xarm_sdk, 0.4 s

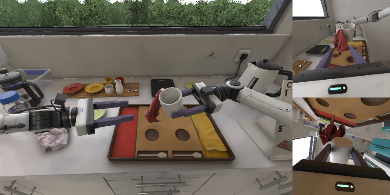R 470 -114 162, -16 98 -15, -98 -17 -9, 76. L 470 50 150, 30 -94 -18, -95 -30 0, 70. Base. Head -3 39. Camera 156 -5 464, 78 -4 -63, -5 -100 0
right.set_servo_cartesian([469.7, -114.3, 162.1, -147.3, 79.9, -47.8])
right.set_gripper_position(501)
left.set_servo_cartesian([470.3, 50.3, 149.8, 179.1, -79.8, -71.6])
left.set_gripper_position(466)
base.move(0.0, 0.0, 0.0)
head.move(-3.0, 39.0)

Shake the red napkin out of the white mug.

right.set_servo_cartesian([469.5, -114.3, 162.8, -146.7, 79.9, -47.2])
right.set_gripper_position(434)
left.set_servo_cartesian([478.6, 37.9, 136.5, 180.9, -75.9, -74.4])
left.set_gripper_position(426)
base.move(-0.1, 0.1, 0.0)
